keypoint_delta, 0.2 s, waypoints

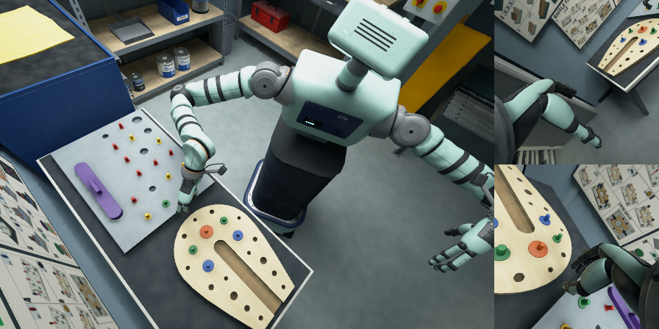R -95 696 277, 1 100 0, -41 0 -91, 28, tips 13 19 105, 17 59 106, 3 60 106. L 511 471 113, 0 100 0, 71 0 70, 81, tips 13 10 103, 18 -89 104, 3 -90 105. Base. Camera 794, 11 84 54, 99 -13 0

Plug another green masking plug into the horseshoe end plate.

R456501516504501502494501497t500500500i500500500m500500500 L500500500500500500500500500 B500500500
